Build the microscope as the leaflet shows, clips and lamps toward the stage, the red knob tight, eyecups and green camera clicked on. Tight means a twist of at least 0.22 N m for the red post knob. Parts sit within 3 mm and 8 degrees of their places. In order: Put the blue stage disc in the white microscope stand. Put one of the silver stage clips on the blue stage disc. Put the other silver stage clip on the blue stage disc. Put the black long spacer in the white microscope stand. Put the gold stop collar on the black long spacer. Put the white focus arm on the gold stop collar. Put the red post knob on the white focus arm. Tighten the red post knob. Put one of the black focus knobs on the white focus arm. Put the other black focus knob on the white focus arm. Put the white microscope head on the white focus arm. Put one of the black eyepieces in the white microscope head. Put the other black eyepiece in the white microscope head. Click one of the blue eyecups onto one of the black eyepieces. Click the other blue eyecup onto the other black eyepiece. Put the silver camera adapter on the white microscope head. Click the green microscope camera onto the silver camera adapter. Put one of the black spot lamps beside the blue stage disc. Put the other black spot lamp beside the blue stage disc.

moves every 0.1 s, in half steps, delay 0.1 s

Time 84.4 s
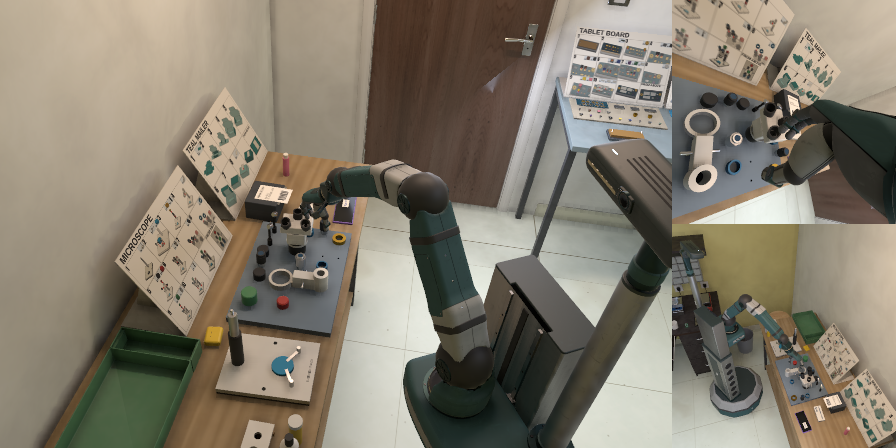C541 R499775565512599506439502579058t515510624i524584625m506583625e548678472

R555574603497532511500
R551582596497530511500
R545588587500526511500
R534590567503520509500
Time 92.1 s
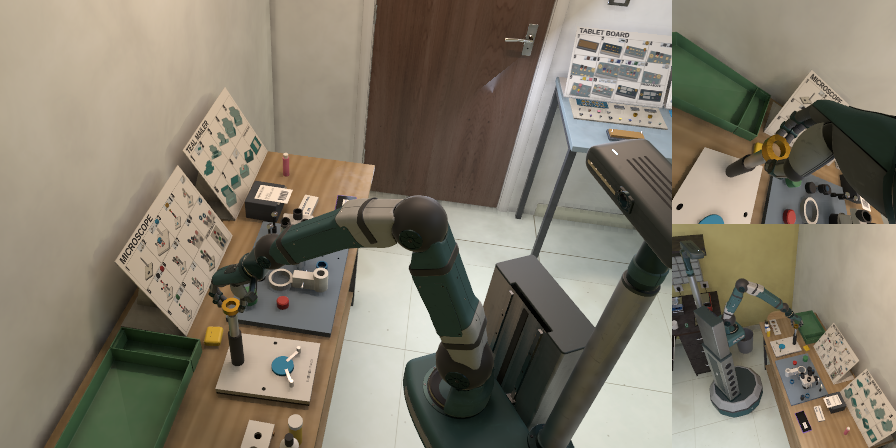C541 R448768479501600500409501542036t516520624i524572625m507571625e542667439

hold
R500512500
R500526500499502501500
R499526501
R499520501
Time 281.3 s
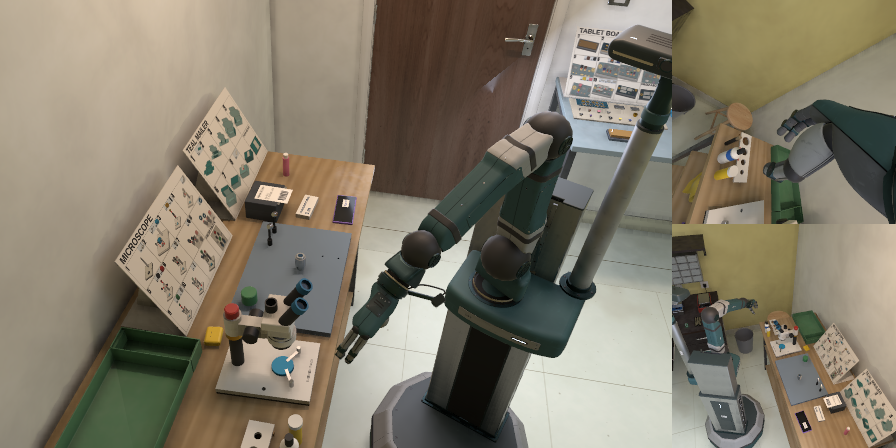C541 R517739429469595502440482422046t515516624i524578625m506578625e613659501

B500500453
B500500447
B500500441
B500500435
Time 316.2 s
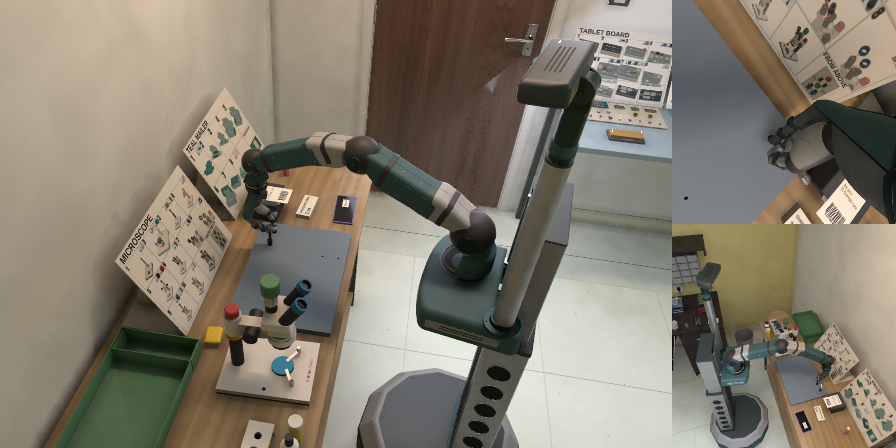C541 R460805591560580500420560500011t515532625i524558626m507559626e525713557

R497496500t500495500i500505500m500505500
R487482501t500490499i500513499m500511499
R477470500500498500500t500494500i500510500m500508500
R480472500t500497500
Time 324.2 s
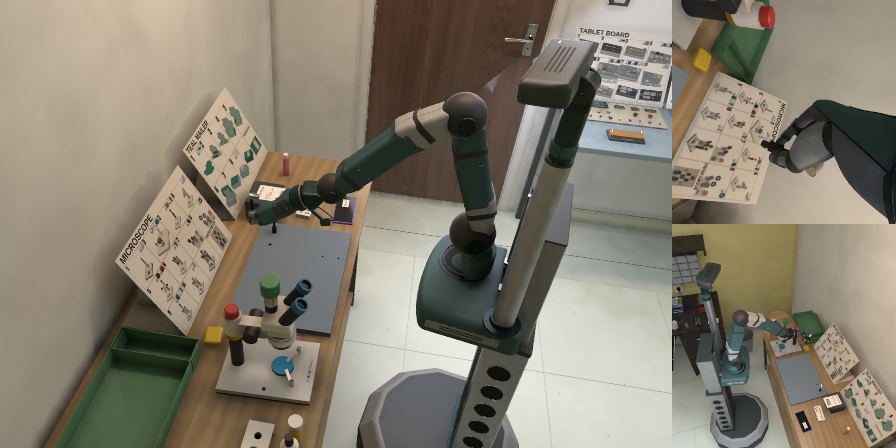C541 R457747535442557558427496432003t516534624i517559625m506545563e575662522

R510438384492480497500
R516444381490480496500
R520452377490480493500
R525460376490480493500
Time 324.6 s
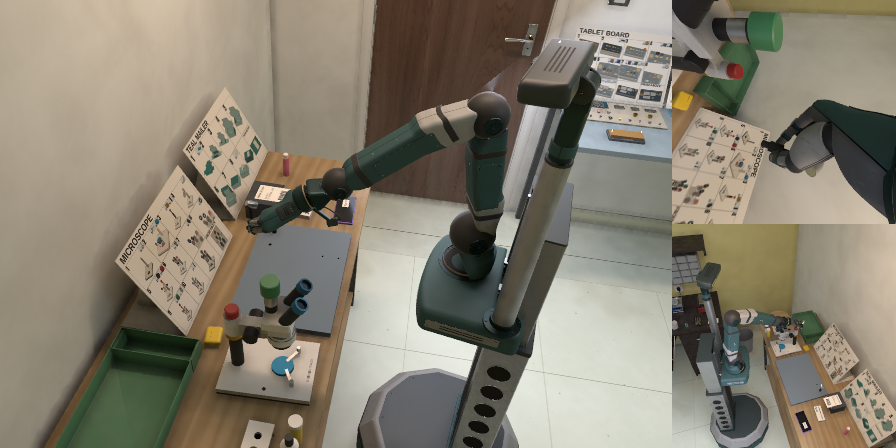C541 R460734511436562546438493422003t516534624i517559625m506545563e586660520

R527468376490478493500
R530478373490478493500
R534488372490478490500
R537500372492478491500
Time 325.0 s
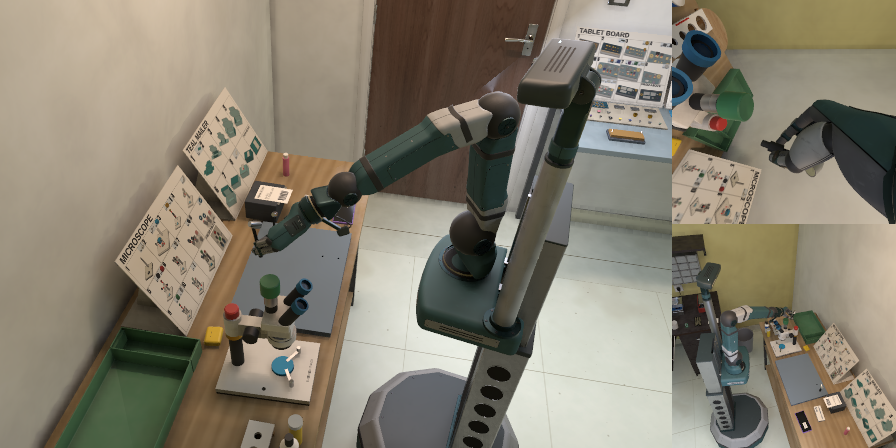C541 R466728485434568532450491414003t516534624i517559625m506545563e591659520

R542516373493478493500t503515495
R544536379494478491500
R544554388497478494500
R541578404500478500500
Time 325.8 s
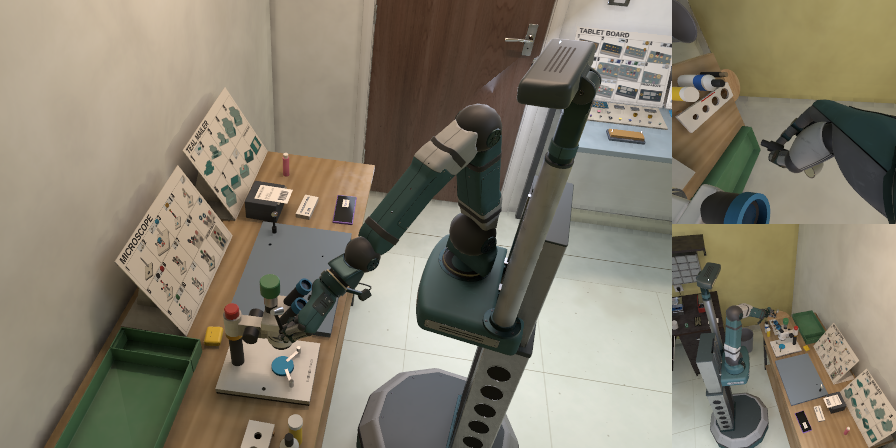C541 R482756446429570511477491403003t516534624i517559625m506545563e580661510

R506632509508492514500
R497628520508494517500
R491626525508496517500
R483622531510498516500
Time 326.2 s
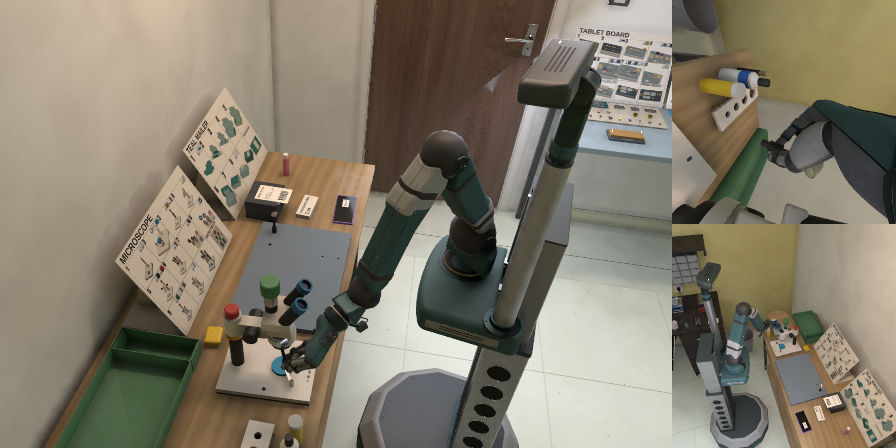C541 R481787449420559511484496401003t517534624i517559625m506545563e556674494

R474616534508500514500
R467598532507504513500
R461580526506504509500
R459558521503506506500
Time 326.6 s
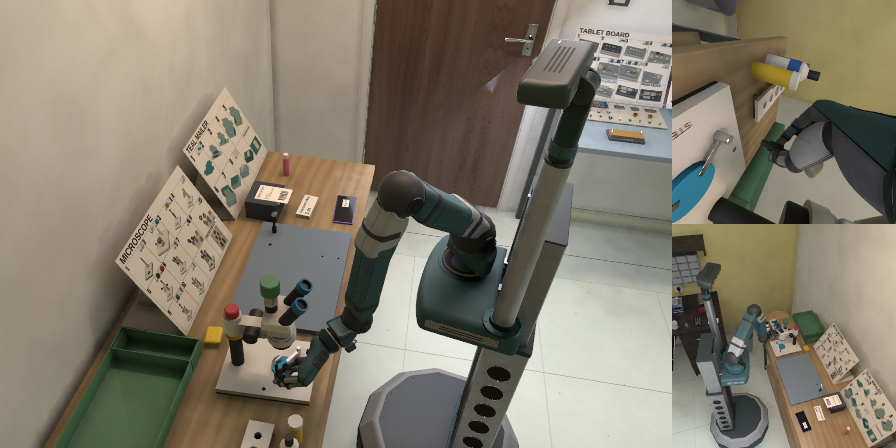C541 R475807455416552515483500402003t517534624i517559625m506545563e541688487

R460538514501506501500
R469522508500504500500
R482512504500502500500
hold
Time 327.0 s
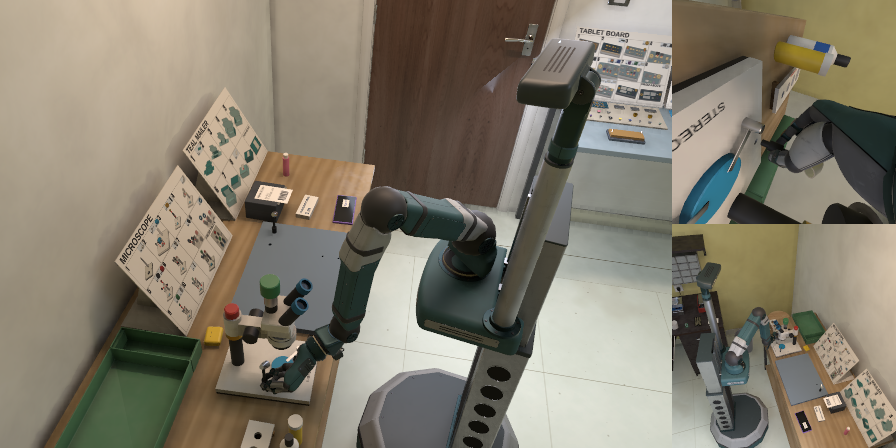C541 R467815458415550518479500402003t517534624i517559625m506545563e533698486

hold
R500500500
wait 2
R499504501499500501500
R499510501499500504500
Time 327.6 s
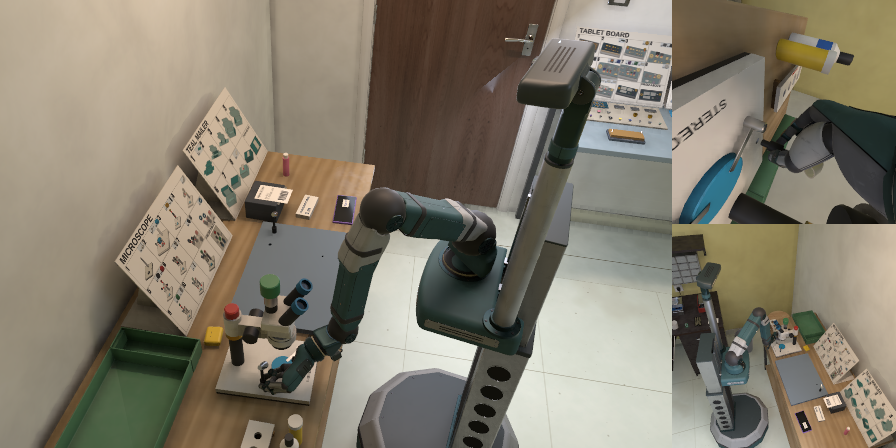C541 R467815458415550518479500402003t517534624i517559625m506545563e532700486

hold
hold
hold
R501508501500500503500
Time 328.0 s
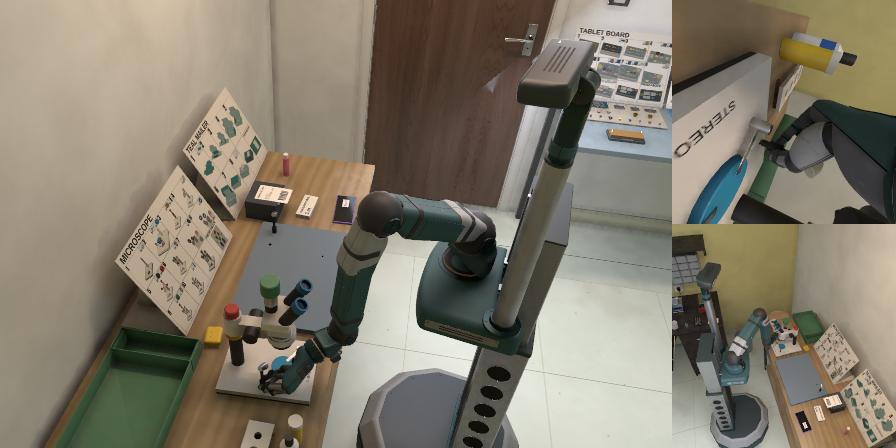C541 R467817458415549518479499402003t517534624i517559625m506545563e531701486

R501516501500500506500
R501510501499500504500
R500502500
hold
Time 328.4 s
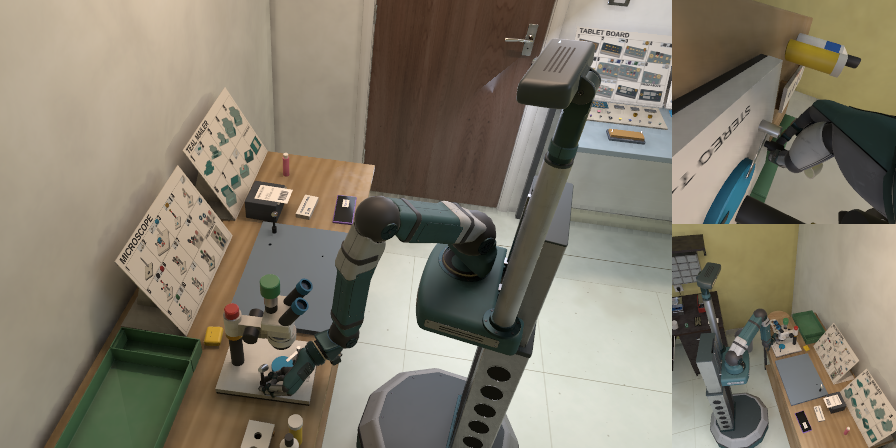C541 R467819458413547518479498402003t517534624i517559625m506545563e529704485

hold
R500508500
R500514500
R500510500
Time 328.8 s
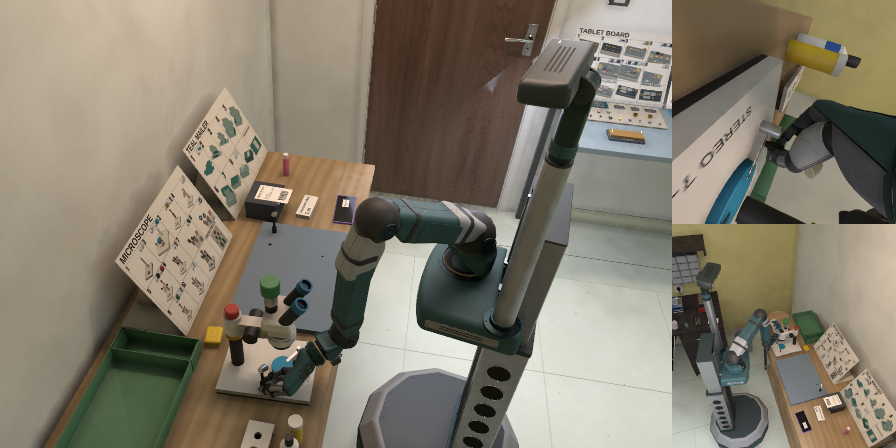C541 R467819458413547518479498402003t517534624i517559625m506545563e529705485

hold
hold
hold
Rt501508498i500492498
R501500501t501500500i500499500
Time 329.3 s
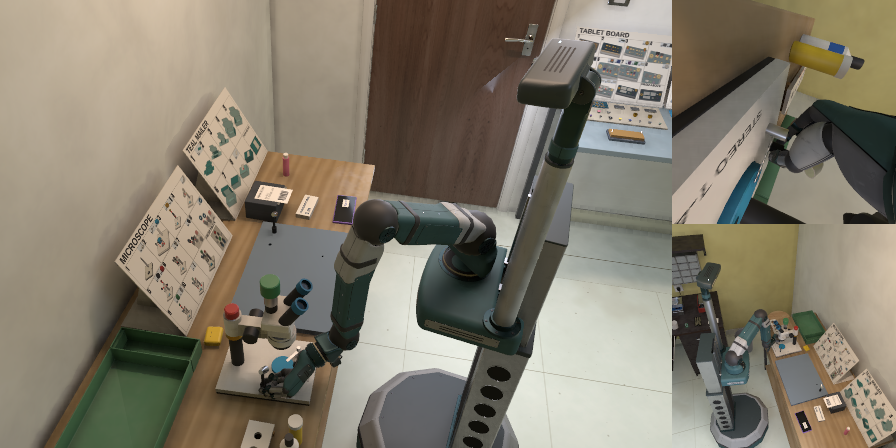C541 R467820458413547518479498402003t516534624i517560626m506545563e529706484

Rt500498500i500502500
R506496500t500496500i500504500
R524486496500496500500t500492500i500508500m500500502
R541476491500494500500t499492500i499507500m500499505
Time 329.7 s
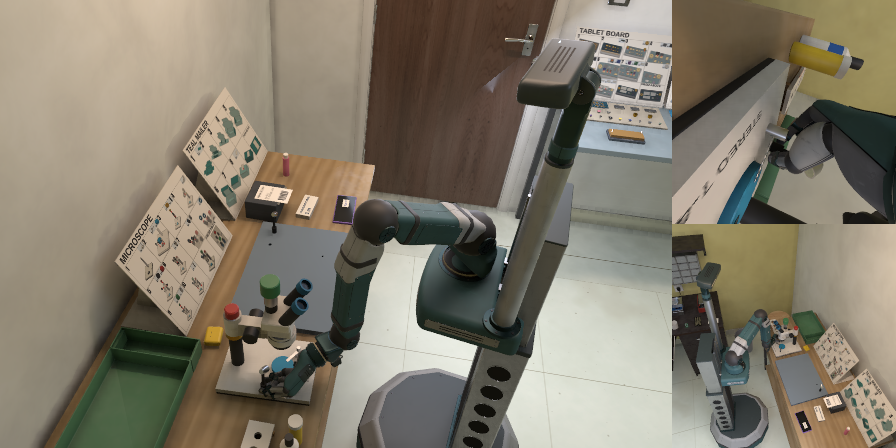C541 R467820458413547517479498402007t516532624i516562626m506545563e529705484

R543470489501494501500t499495500m500500506
R531464489503494503500m500500506
R507444485508492503500m500500506
R483426480517490506500m500499504
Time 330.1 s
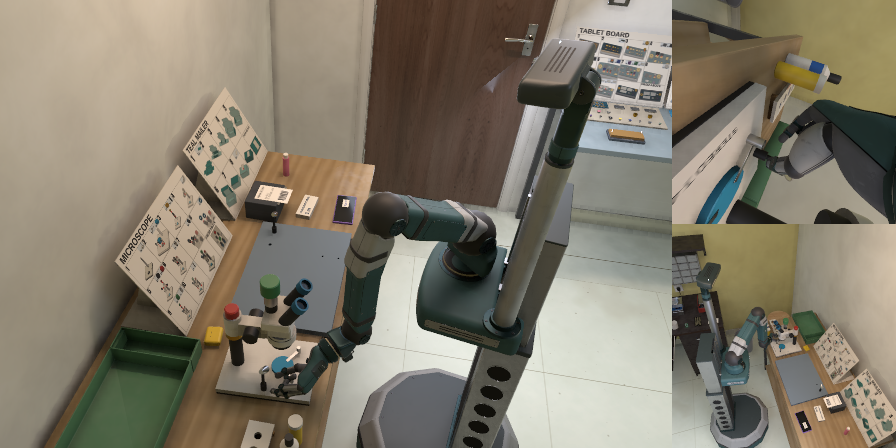C541 R476812456412545513485500401017t515525624i516569626m506544570e536695484

R471426478524488510500m500500502
R465434481527486513500m500500501
R466448485521488522500m500500501
R473462490512492527500
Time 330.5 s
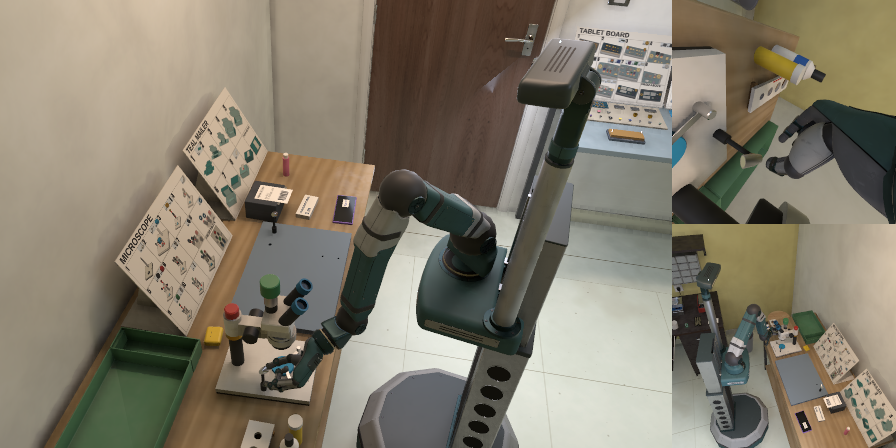C541 R470798451408537513492514401017t515524624i516569626m506544573e542687487

R482476493504496521500
R489484494
hold
hold
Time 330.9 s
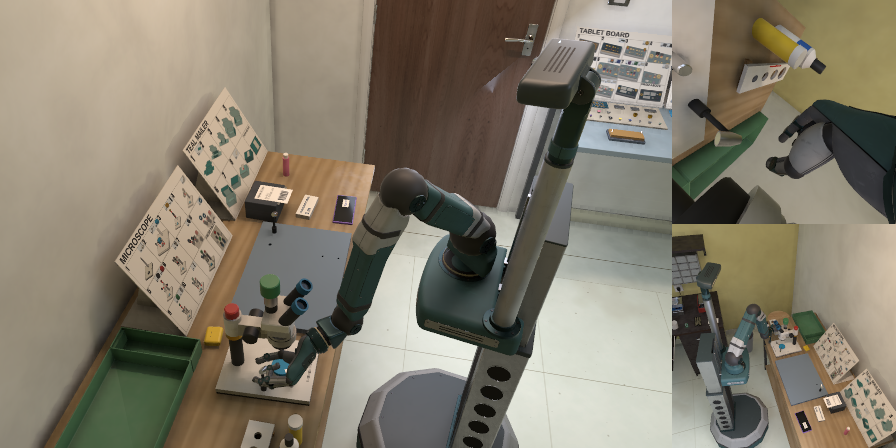C541 R465791449403523510494518402017t515524624i516569626m506543574e542687487

hold
hold
Rt500496501i500505501m499500505
Rt499485502i502517502m499502520
Rt500474501i505527500m498523542
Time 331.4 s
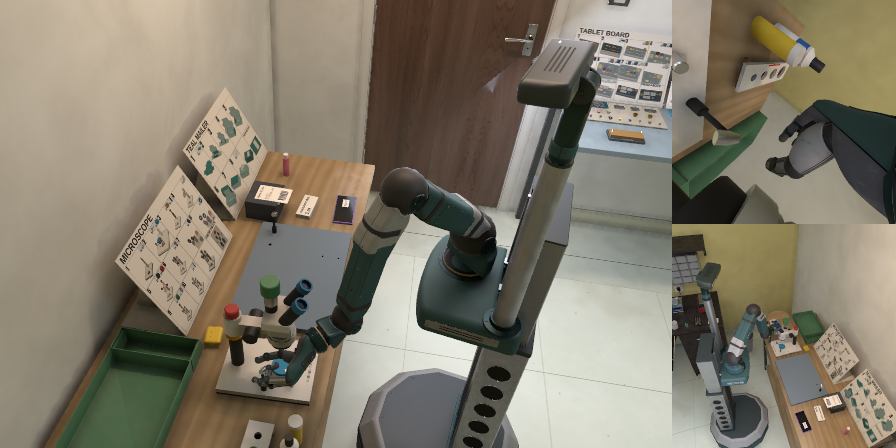C541 R465791449403523510494518402021t515522625i516573627m506543577e542687487

Rt500471498i507528497m498555544
Rt500478496i506519496m501553527
Rt500488497m502539507
Rm502517500
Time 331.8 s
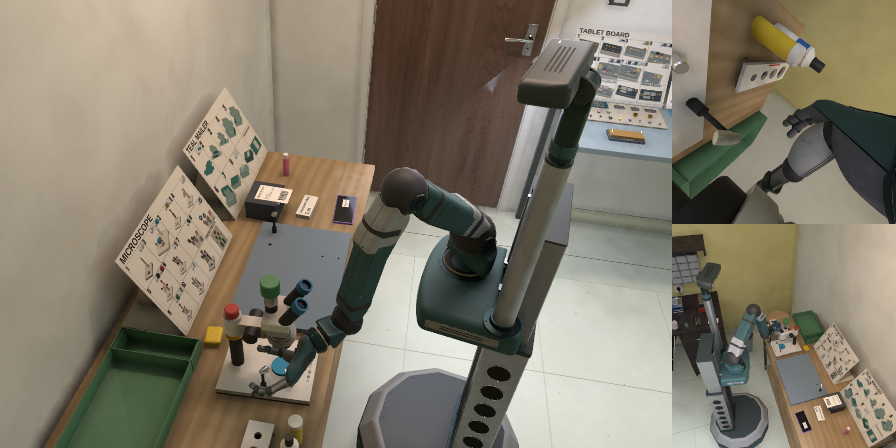C541 R465791449403523510494518402093t515491624i523604624m505595626e542687487

hold
hold
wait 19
R512466483499496496500t500513502i500488502m500492500
R526432464499494490500t500517502i500483502m500488500
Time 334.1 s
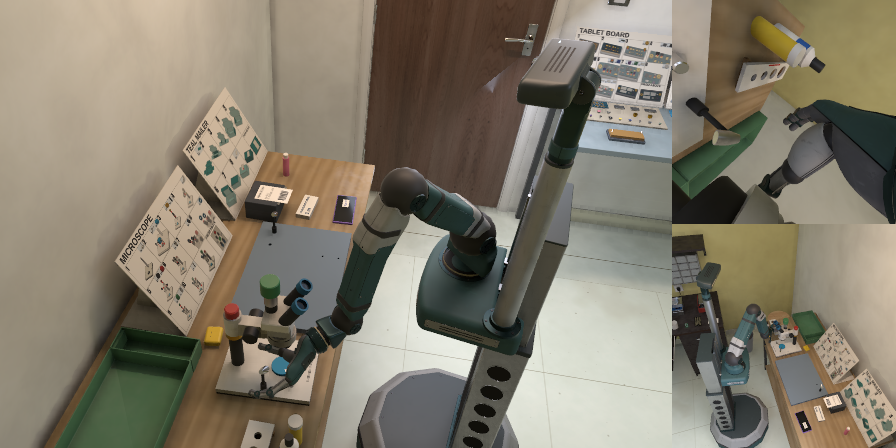C541 R465791449403523510494518402096t515488623i524606624m506606625e542687487

R545412451499492484500i500485501m500489500
R556404443497490480500t500510500i500489500m500488500
R560400442498490477500t500509500i500490500m500488500
R562398446499492473500t500510500i500489500m500488500
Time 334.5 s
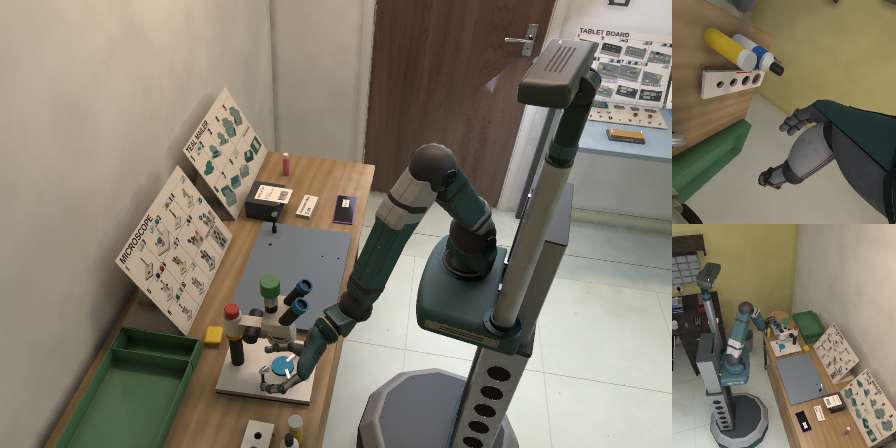C541 R474774439406533504502517401069t515505625i524587626m506592626e558673493

R561392460502494473500t500510500i500489500m500488500
R560386475503496475500t500509500i500490500m500488500
R550388499503502475500t500508500i500494500m500493500
R536394523506508475500t500503500i500496500m500494500
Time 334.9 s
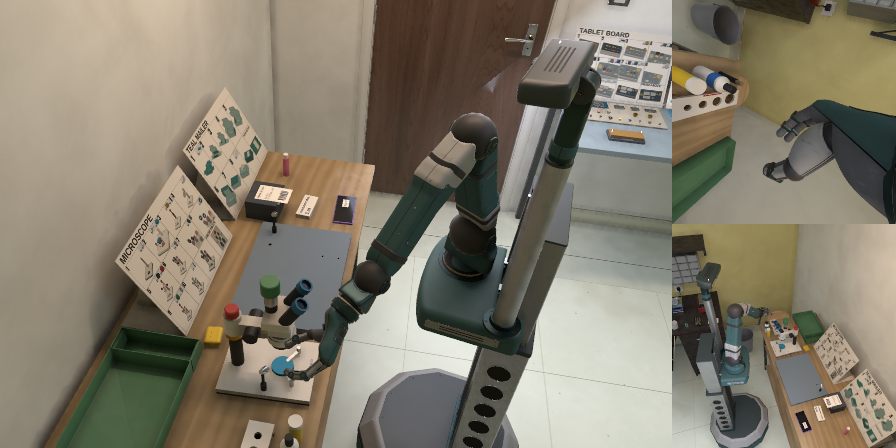C541 R487751431414550500510517402042t515517625i524573626m506576626e579662506

R518416544507512476500t500504500
R498444555507516479500t500505499i500497499m500497499
R475484555507520479500t500503500i500500499m500499500
R454520550506522480500t500501500i500501500
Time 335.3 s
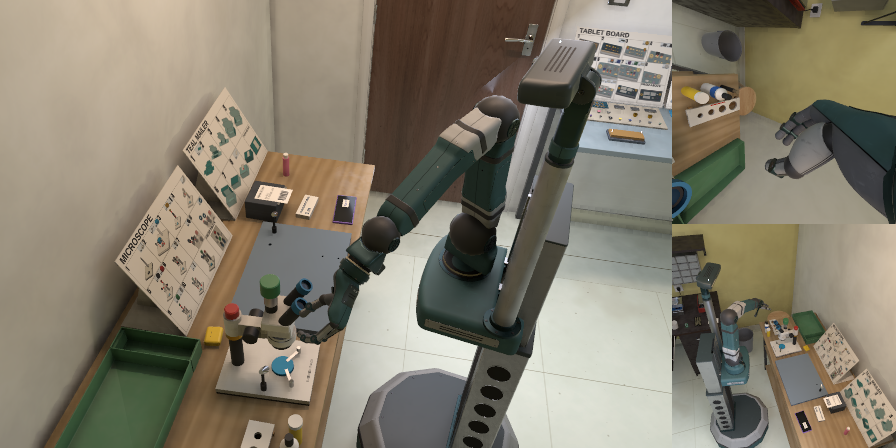C541 R493734439424564509505520402032t515523625i524569625m506570625e590660516

R436558540506524480500
R427586531505524479500
R428592523505522482500
R432584516503518486500
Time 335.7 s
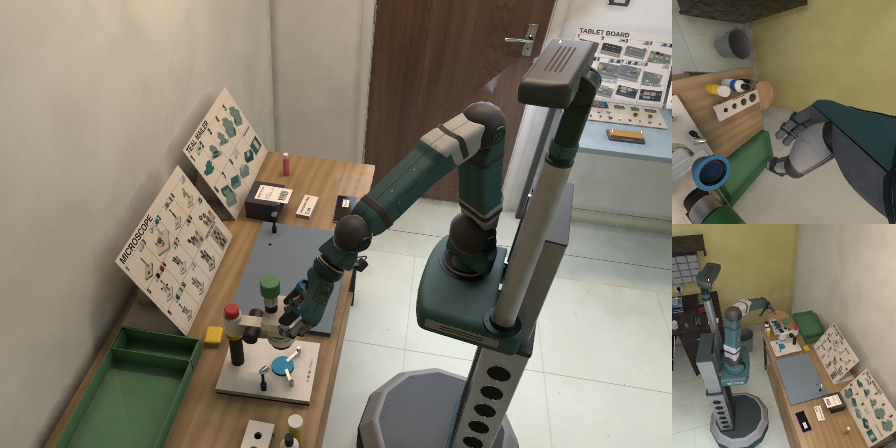C541 R481745448438574524491525403031t515524625i524570625m506570626e579662510

R443568510502514490500
R452552508500512492500
R460528505500510494500
R469508505501506496500
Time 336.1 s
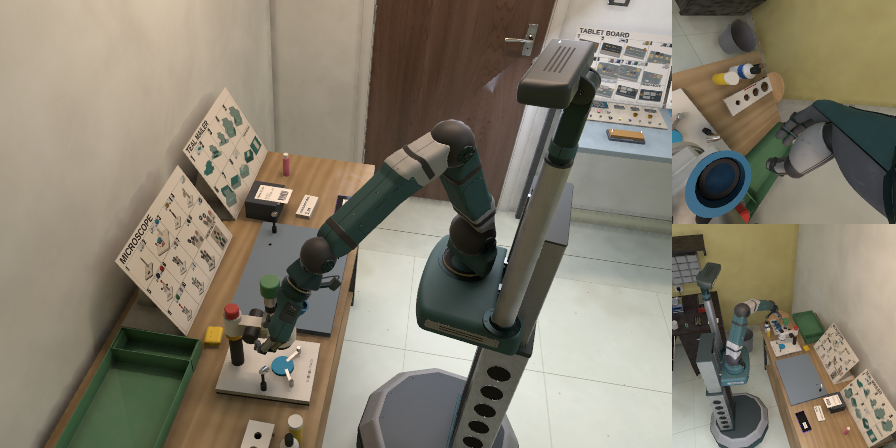C541 R468761451450580533482528406031t515524625i524570625m506570626e562669501

R483492505
R494486503500502500500
R499488501
hold
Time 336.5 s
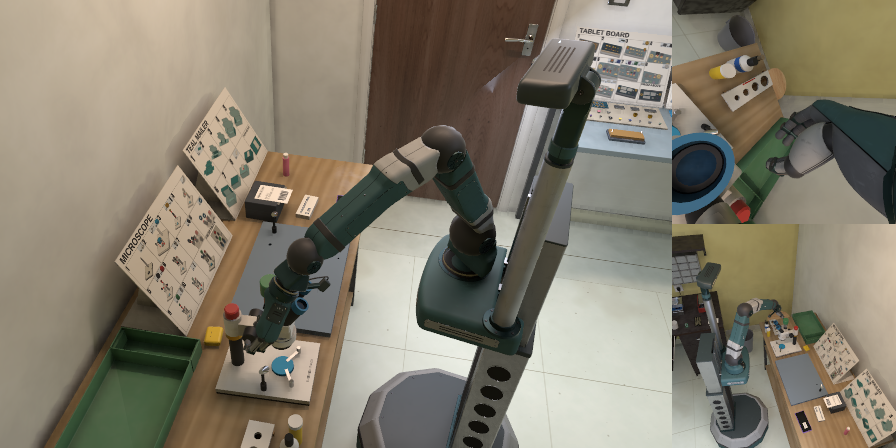C541 R465760452452581534481528406031t515524625i524570625m506570626e561669501

hold
hold
hold
R500492500e500492500
R500478500e500480500
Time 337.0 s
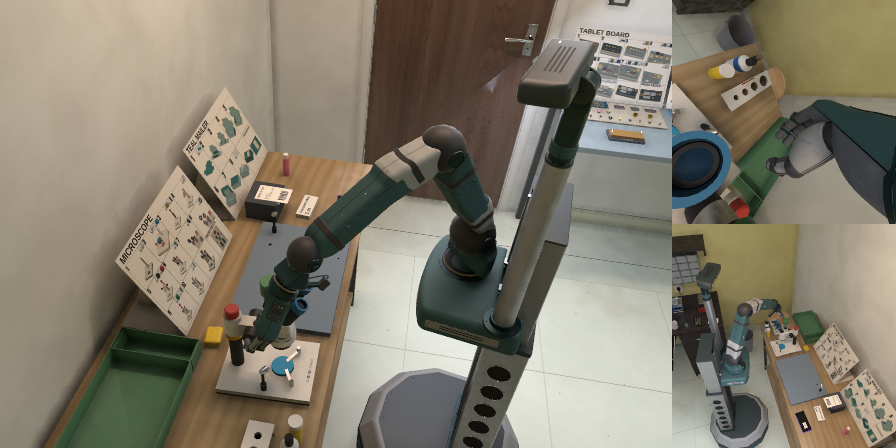C541 R464760452452581534480528406031t515524625i524570625m506570626e561668501

R500464500e500466500
R500454500e501458501
R500448500e501456501
R501454501e501458501
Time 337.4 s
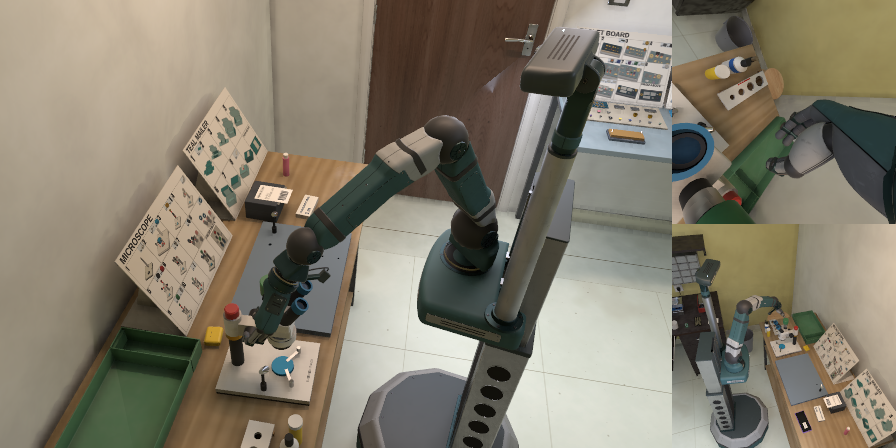C541 R464752452452581534480528406031t515524625i524570625m506570626e561662501

R501460501e500460500
R500460500e500460500
R500460500e499460499
R500460500e499460499
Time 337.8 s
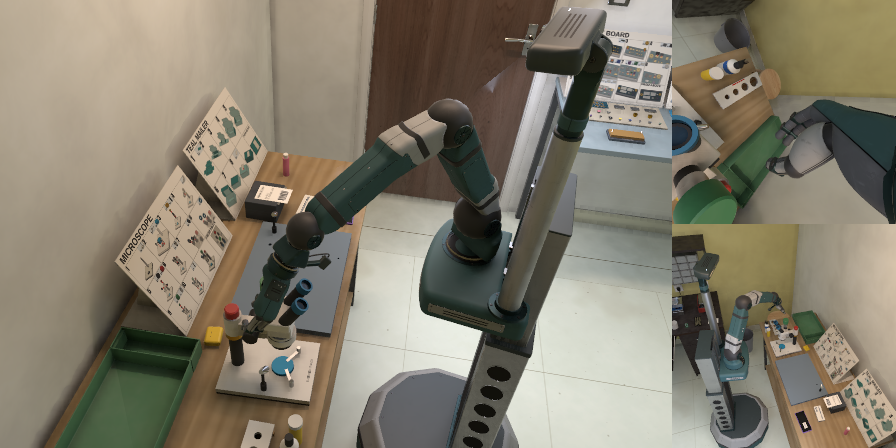C541 R464742452452581534480528406031t515524625i524570625m506570626e562653501

R500462500e499460499
R500460500e499460499
R500462500e499460499
R500470500e496462499
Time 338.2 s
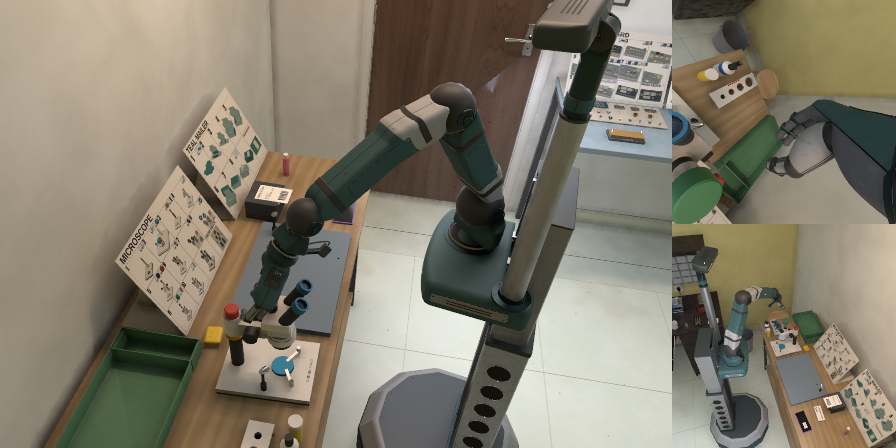C541 R464734452452581534480528406031t515524625i524570625m506570626e561644501

R501486501e496478499
hold
hold
hold
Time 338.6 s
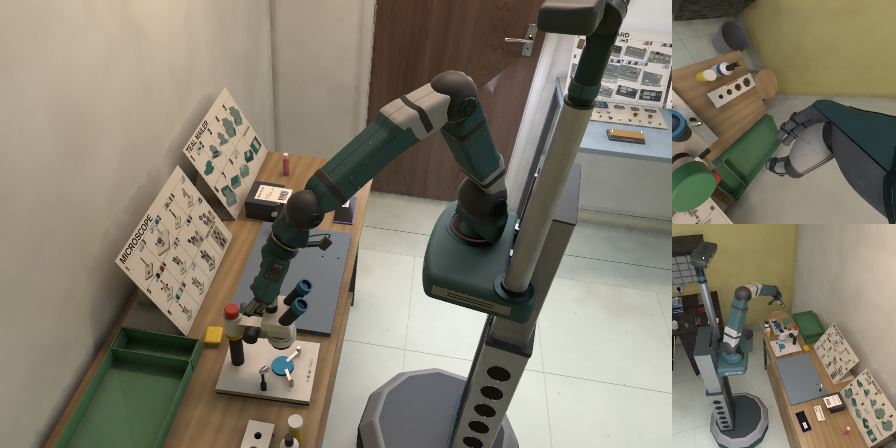C541 R464730452452581534480528406031t515524625i524570625m506570626e561639501

R500498500
R500500500
R496528499502504490500
R492568497505510479500
R486600491506518469500
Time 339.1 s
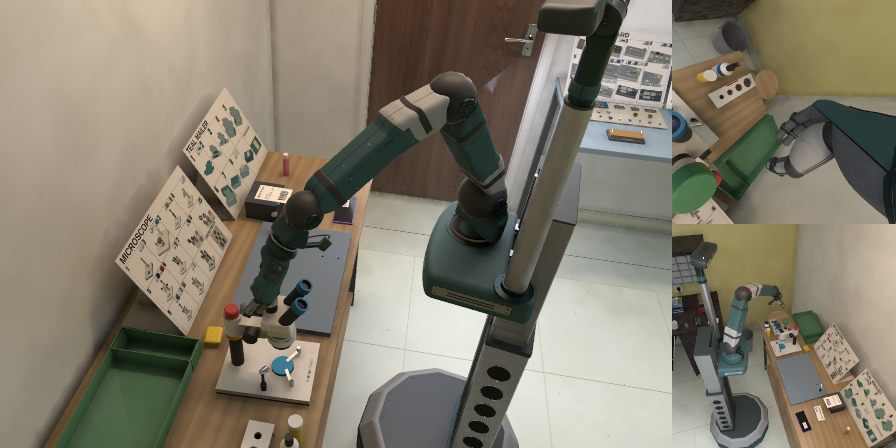C541 R464732452455582535480529407031t515524625i524570625m506570626e559640500

R485618487509524461500
R482626484511528459500
R482628481510528462500
R483628486512530463500
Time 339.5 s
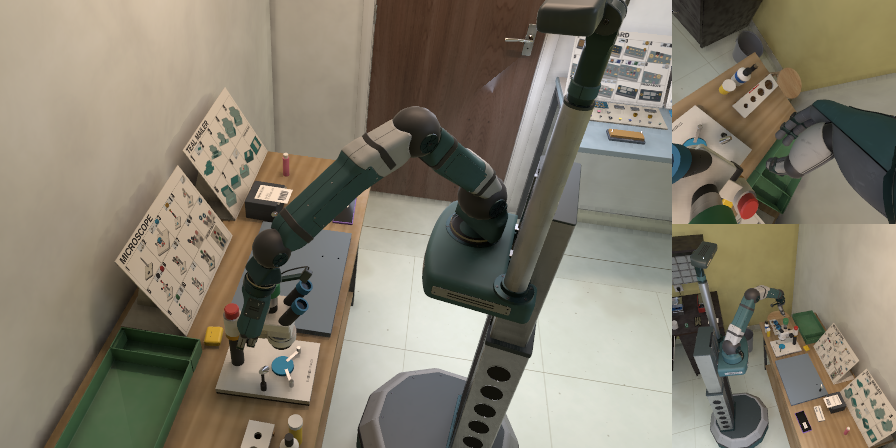C541 R462757450485587546474542413031t515524625i524570625m506570626e541656490

R486624491513530465500
R491614503513528471500
R500598514510522479500
R508576523507514487500
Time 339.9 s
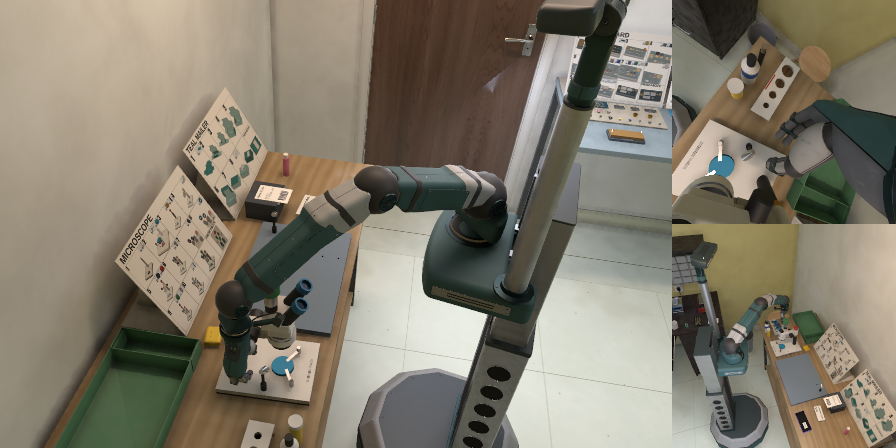C541 R460784448520581555469558425031t515524625i524570625m506570626e525685482

R512556527503508494500
R511536523500504500500
R508522514
R504510507
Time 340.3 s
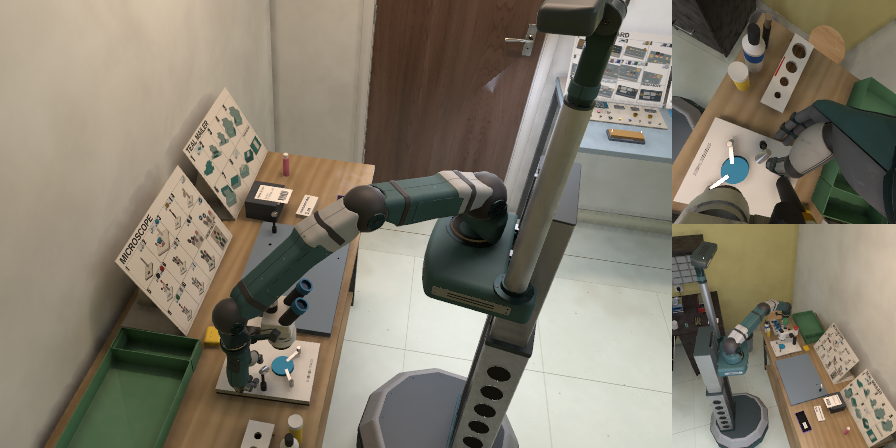C541 R463797453529578556467563429031t515524625i524570625m506570626e522694482

hold
hold
R505514511500504500500
R511530520500506500500
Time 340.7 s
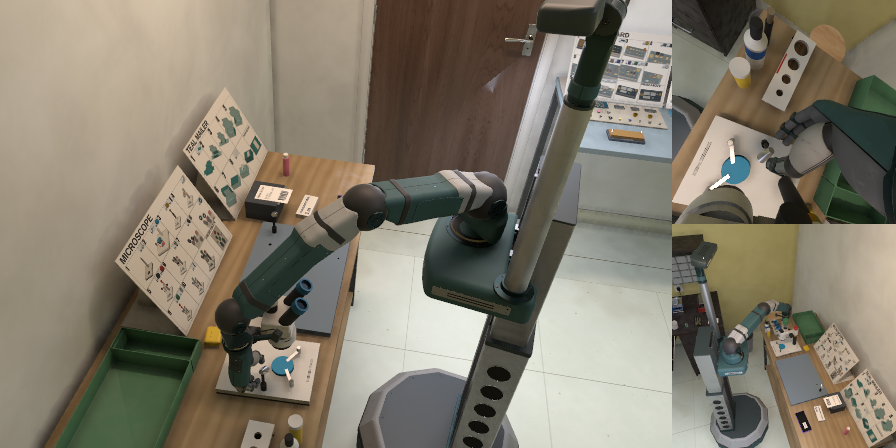C541 R463799454529578555467563429031t515524625i524570625m506570626e522694482

R512530521500504500500
R508522517500504500500
R504510510
hold
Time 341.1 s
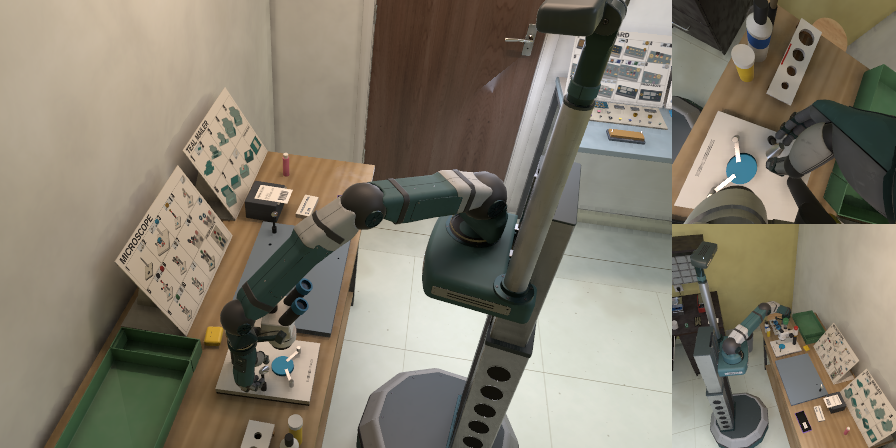C541 R466805458531578554464563431031t515524625i524570625m506570626e521694484

hold
hold
Rt500507500i500495500m500494500
hold
R500500500t500506500i500495500m500494500
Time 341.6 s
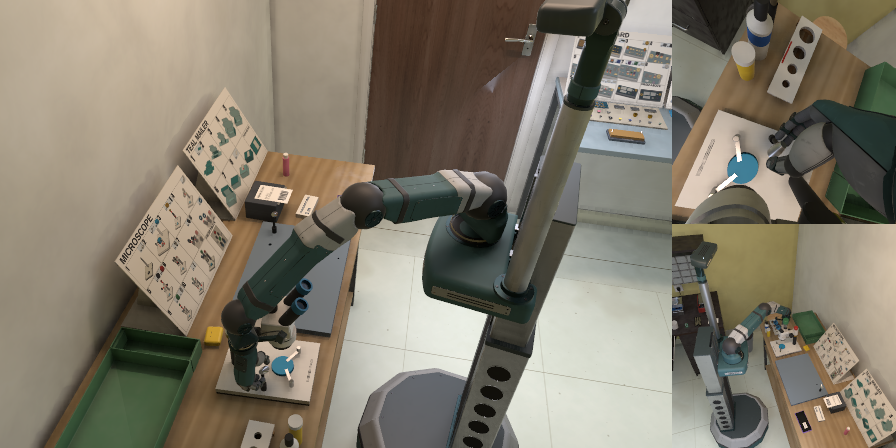C541 R466805459531578554464563431025t515527625i524568626m506567626e521694484

Rt500506500i500495500m500494500
Rt500506500i500495500m500494500
Rt500501500i500494500m500494500
Rt500500499i500494499
